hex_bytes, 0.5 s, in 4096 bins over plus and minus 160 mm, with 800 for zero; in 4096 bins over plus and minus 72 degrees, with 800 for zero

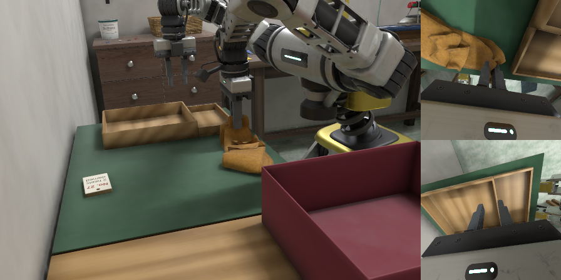R -107 233 1080, 0 100 0, 96 0 26, 30. L 48 302 886, 1 100 4, -22 -4 97, 7. Base. Camera 350, -2 36 93, 100 5 0

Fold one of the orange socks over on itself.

800800800800800800B9480346C5FD5A977E828EF3800800800
